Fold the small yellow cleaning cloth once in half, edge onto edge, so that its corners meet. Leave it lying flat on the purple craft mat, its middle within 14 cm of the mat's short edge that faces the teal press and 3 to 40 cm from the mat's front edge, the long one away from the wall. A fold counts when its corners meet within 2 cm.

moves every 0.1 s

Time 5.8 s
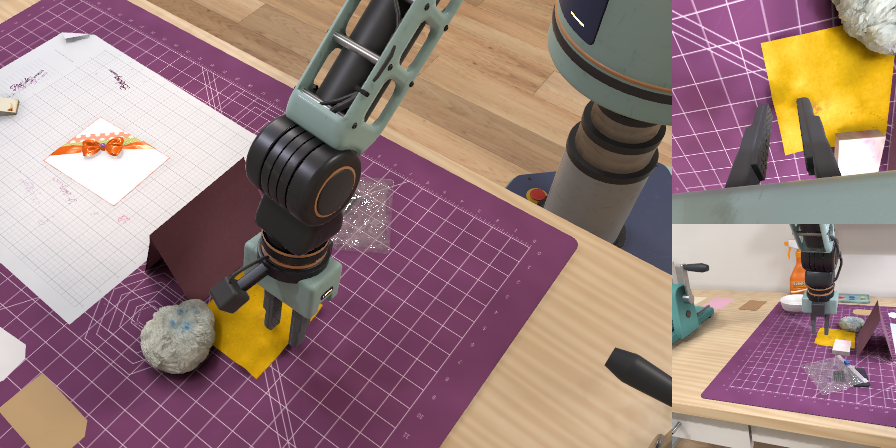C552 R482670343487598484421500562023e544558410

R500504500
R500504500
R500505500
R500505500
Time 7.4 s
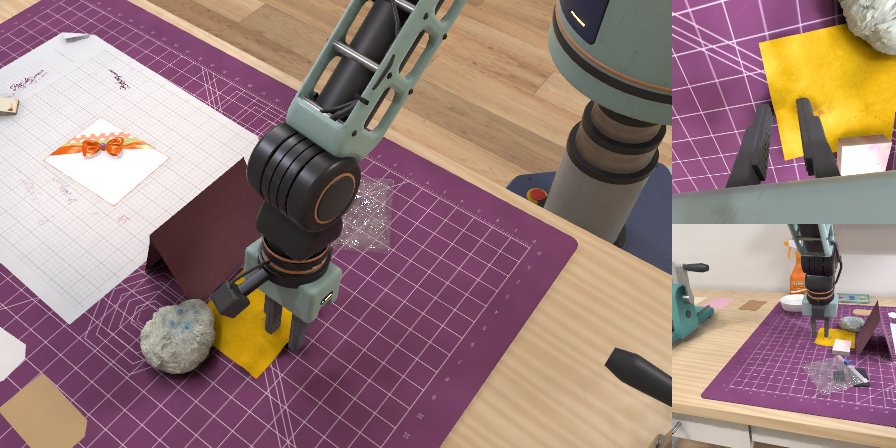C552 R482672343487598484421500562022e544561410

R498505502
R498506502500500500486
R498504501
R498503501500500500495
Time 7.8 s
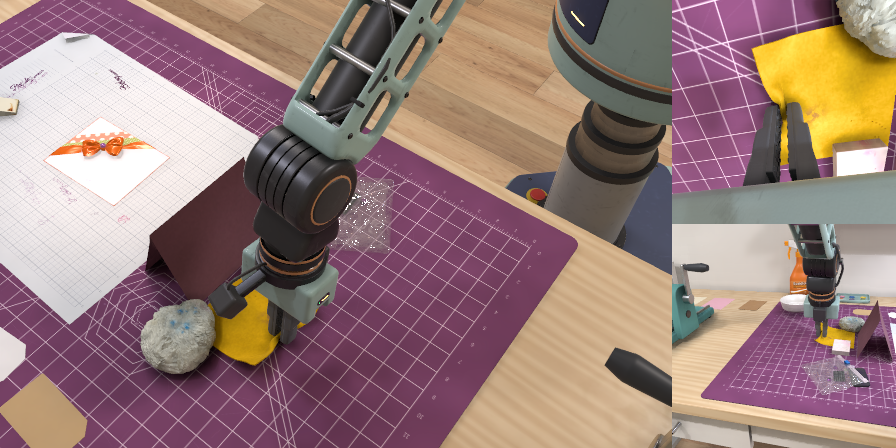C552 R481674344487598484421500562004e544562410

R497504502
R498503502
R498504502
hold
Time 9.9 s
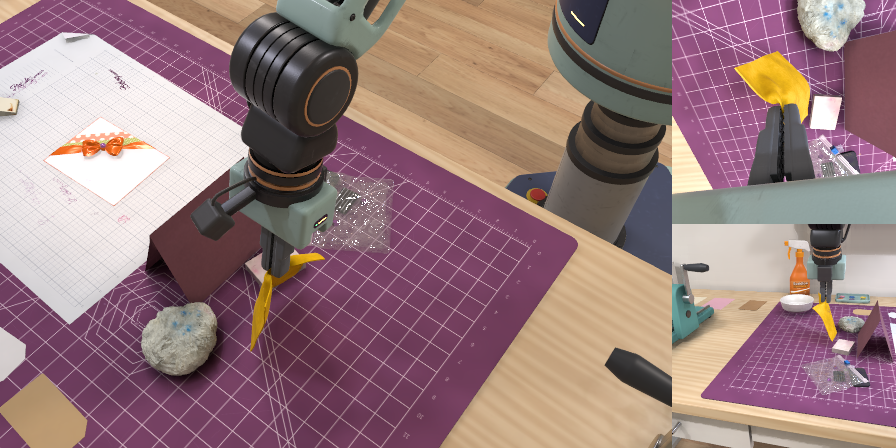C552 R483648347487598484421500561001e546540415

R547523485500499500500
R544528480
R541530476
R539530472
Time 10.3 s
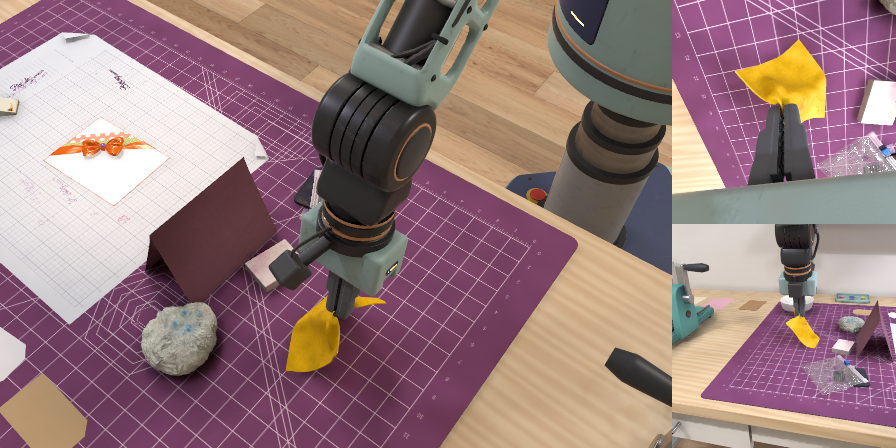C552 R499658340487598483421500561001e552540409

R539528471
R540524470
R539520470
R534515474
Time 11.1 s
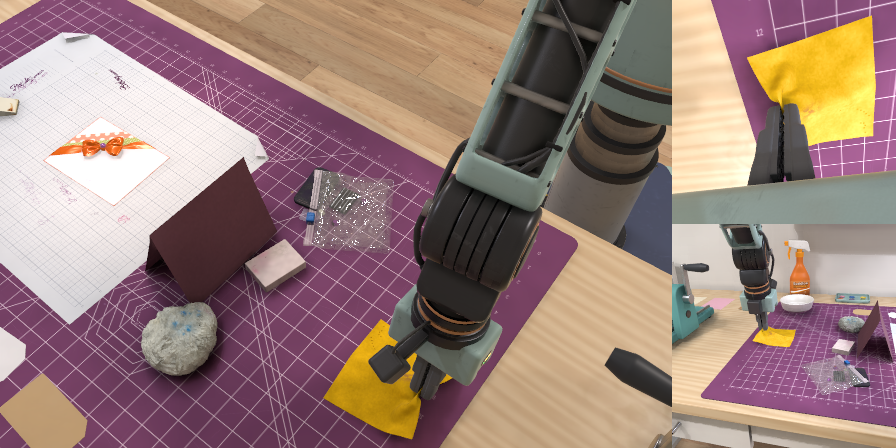C552 R518669325487598483421500561001e564548396

hold
R500497501496499494500
R499494502492497488500
R495490504488497484500
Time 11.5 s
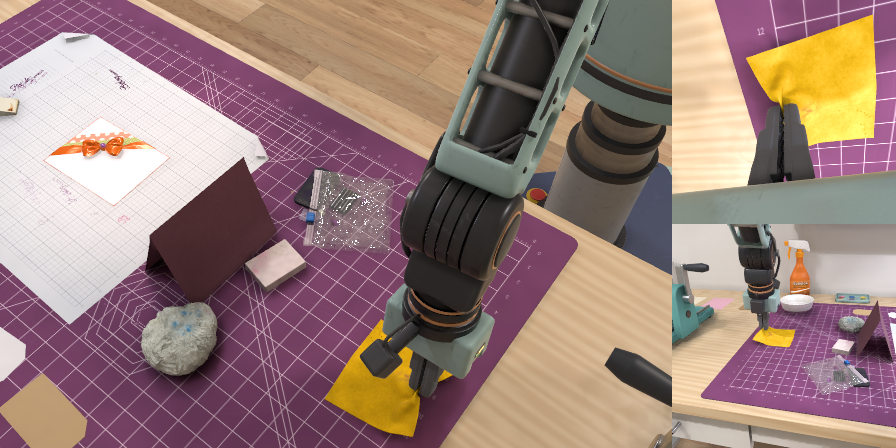C552 R518668326495597478420509559001e559548399

R494487504487496482500
R493487505486497482500
R491489506486498481500
R489493508486500481500
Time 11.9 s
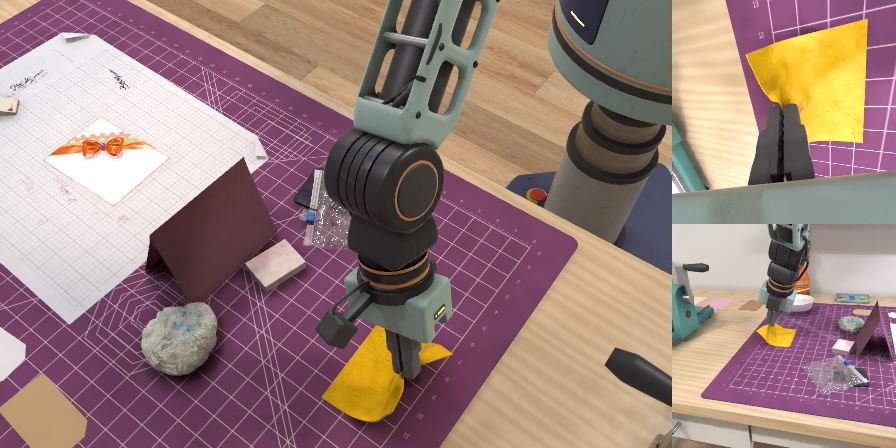C552 R515664327517592463423535553001e543550413

R489496508486500480500
R489501508486500480500
R488504508486500481500
R488507508486500482500
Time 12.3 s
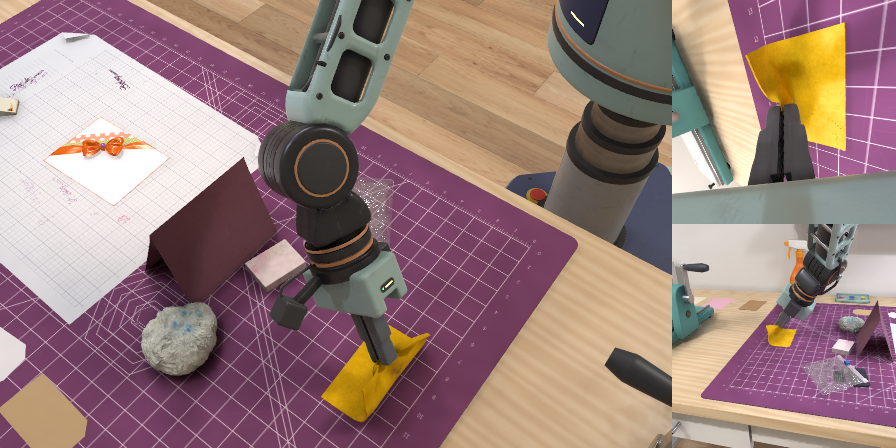C552 R511664330536578450434560546001e531563426

R489508507487500483500
R491508507489500485500
R493508506492500488511
R496505504495500493500
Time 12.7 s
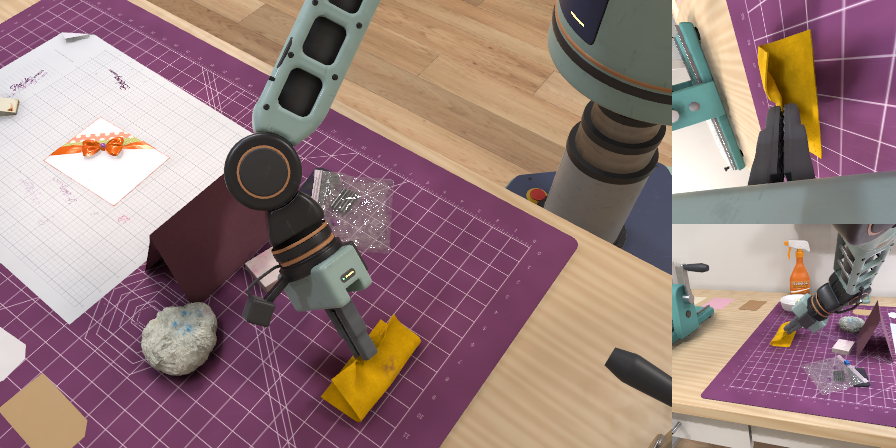C552 R508667332548566442445574538001e527579432

hold
hold
hold
hold
hold
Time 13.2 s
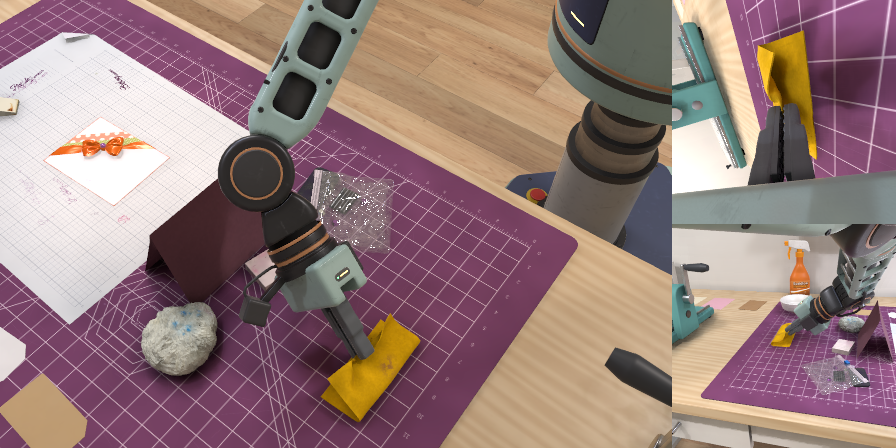C552 R507668332550563440447576537004e527582433

hold
hold
hold
R500499500
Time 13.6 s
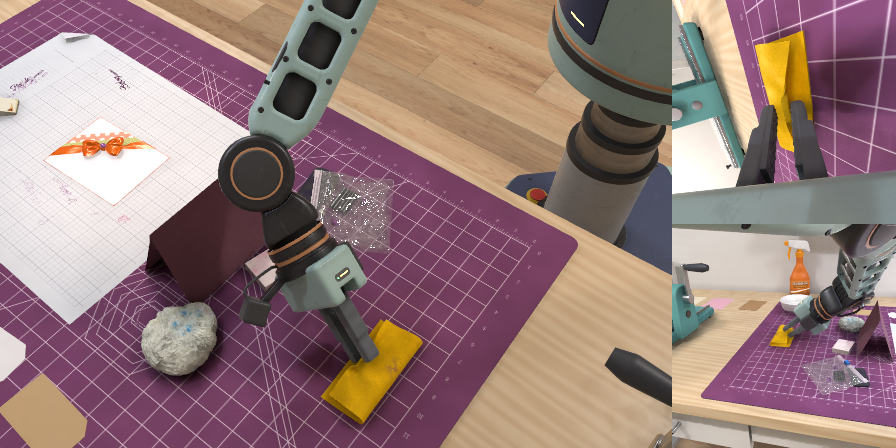C552 R507668332550563440447576537012e527582433

R498498502
R493496505
R488494509
R484492512
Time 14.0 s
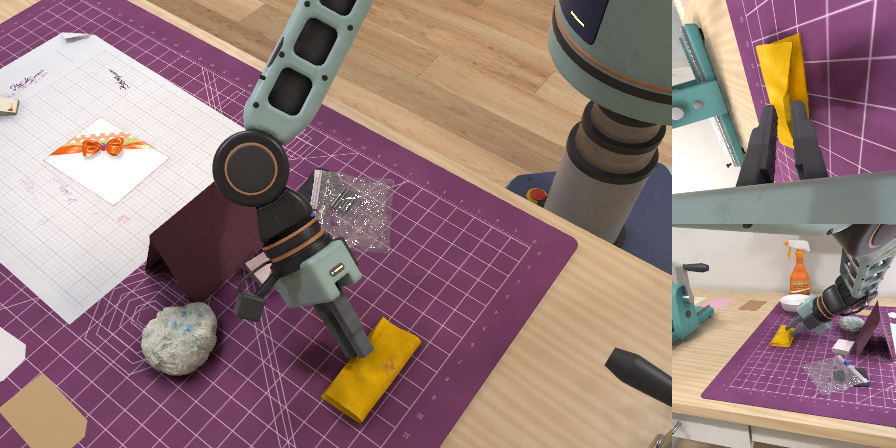C552 R505667334550563440447576537012e527581433

R484490513502500503500
R484485512506500508500
R488478511510500513507
R493471512512500517500
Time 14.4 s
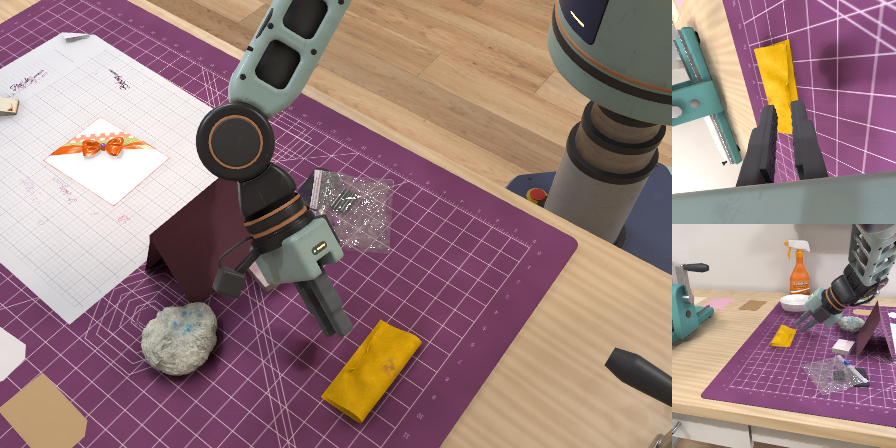C552 R500662338545570444441570541012e526574435

R501467514513500518527
R508464517513500519500
R515465518513500519538
R520467518514500519500
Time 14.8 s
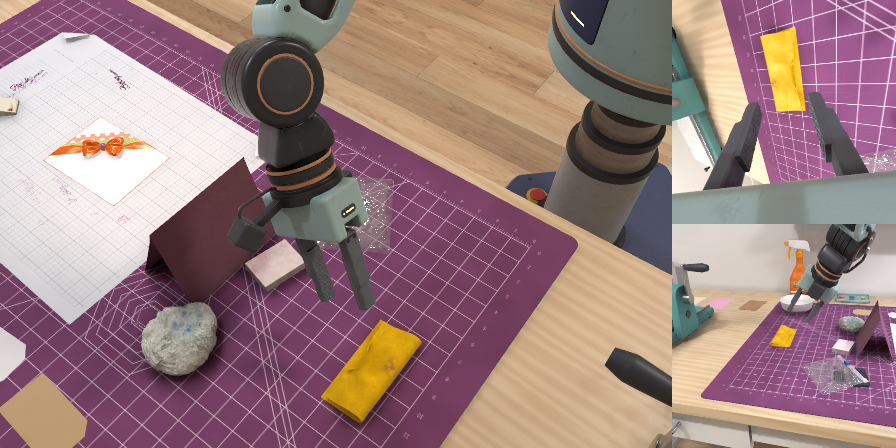C552 R501652342529584454430551549044e530546435

R523472517514500519526
R523476513514500519500
R521482510513500518500
R517488505513500517500
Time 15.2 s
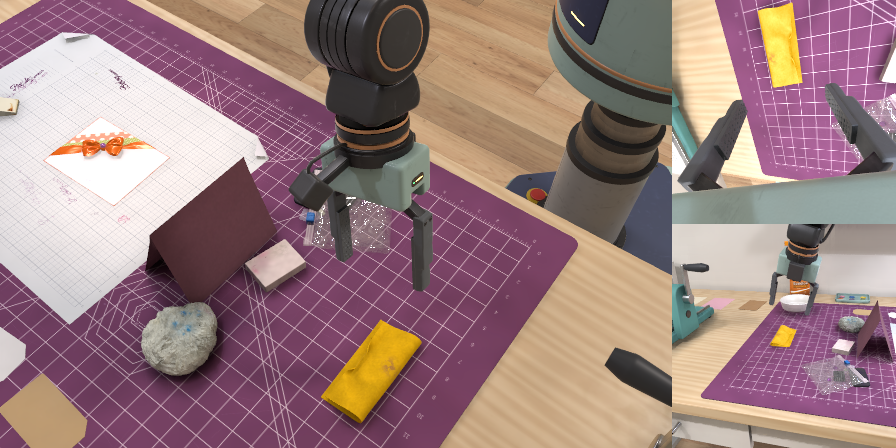C552 R509642348506595470420522556079e545524428

R512494502510500514500
hold
hold
R500500501501500501500
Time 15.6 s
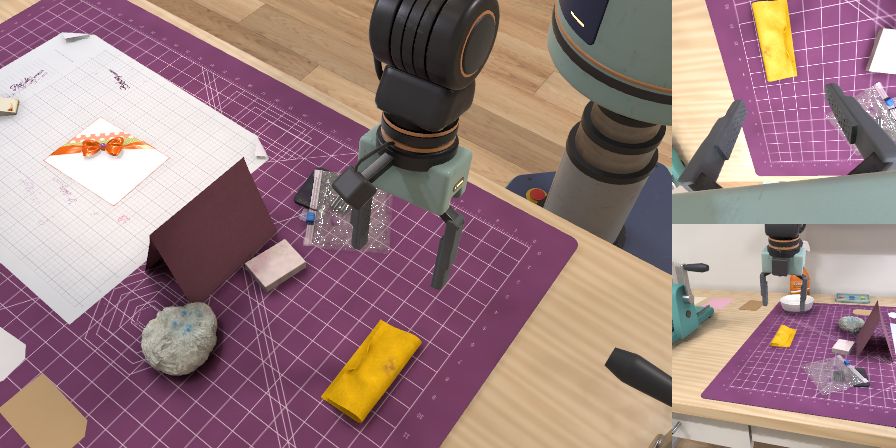C552 R512640349494597478418508557079e555518420

hold
R501499501
R501499500
R501500499
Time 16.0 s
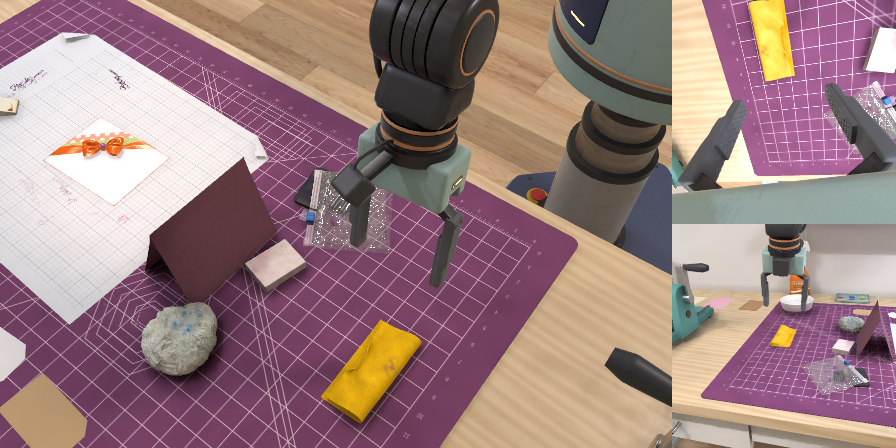C552 R512640349493598479418507557079e555518420

hold
hold
hold
R501499500
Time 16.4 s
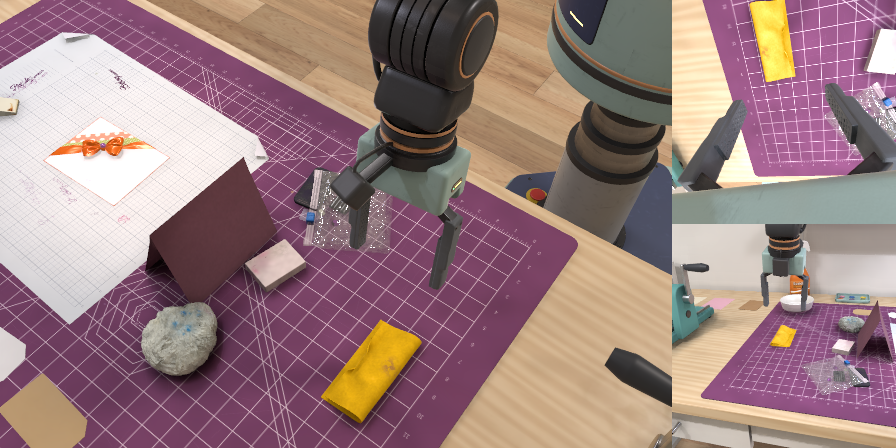C552 R512641349494598479418507557079e555518420

hold
R499499501
hold
R499499501500500500500
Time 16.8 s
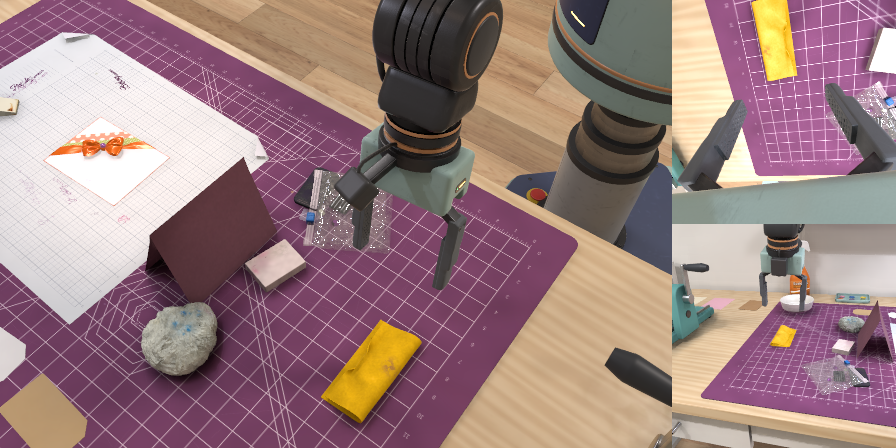C552 R512640349493598479418507557079e556518420

R499499501
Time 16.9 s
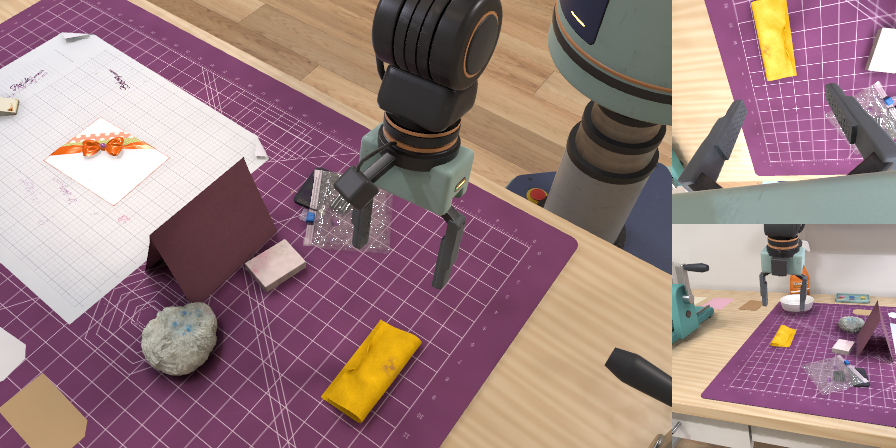C552 R512640349493598479418507557079e556518420

hold
R500500500
done
